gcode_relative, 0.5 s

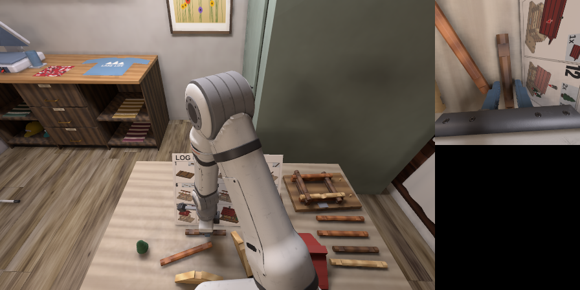R 372 159 33, 0 0 -100, 100 -9 0, 27. Base. Head -4 42. Camera 7 145 793, 75 -5 -66, -6 -100 0

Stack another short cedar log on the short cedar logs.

G91 G1 X-0.5 Y0.3 Z-12.8 A0.0 B0.0 C0.0 S8.3
